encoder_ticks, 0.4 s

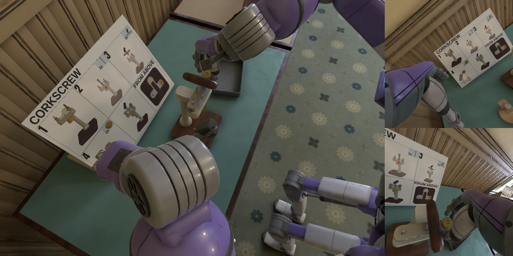R joints 146 20 -94 99 -104 103 -73, 551 -41 242, 0 0 -100, 83 -55 0, 34, tips 15 23 124, 24 71 126, 7 71 125, -10 40 66. L joints 104 48 -24 109 60 -115 33, 530 276 297, 0 0 -100, -100 0 0, 96, tips 15 12 123, 21 -106 124, 4 -106 125, -13 -107 122. Torso joints 307. Camera 375 329 702, 25 -40 -88, -88 -48 -3
3713,2275,974,3170,862,3219,1221,34,15,23,124,24,71,126,7,71,125,-10,40,66,3232,2590,1780,3289,2731,739,2425,96,15,12,123,21,-106,124,4,-106,125,-13,-107,122,307

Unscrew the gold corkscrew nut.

3713,2270,974,3162,867,3225,1227,25,15,28,124,24,65,126,7,66,125,-10,40,65,3232,2590,1781,3289,2731,740,2425,96,15,12,123,21,-106,124,4,-106,125,-13,-107,122,307
